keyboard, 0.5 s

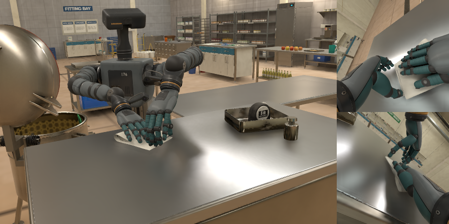R -104 381 920, 20 93 -31, 42 -36 -83, 29, tips 56 104 74, 27 144 97, 4 153 102, -18 145 97, -40 123 86. L -34 315 834, 9 99 -7, 53 1 85, 77, tips 15 -1 124, 21 -93 125, 4 -93 125, -13 -93 121, -28 -94 107. Camera 1509, -1 28 96, 100 4 0

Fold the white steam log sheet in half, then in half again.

L> f13 w1 x1
